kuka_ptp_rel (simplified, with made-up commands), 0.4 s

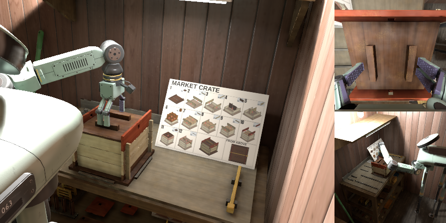R joints -48 115 73 94 63 104 46, 698 -44 196, 0 0 -100, -99 16 0, 120. Torso joints 602. Base. Camera -205 -395 663, 90 15 -41, 19 -98 6

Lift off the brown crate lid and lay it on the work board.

PTP_REL {A1 0.03, A2 -0.40, A3 0.69, A4 0.81, A5 0.59, A6 -0.43, A7 -0.31}
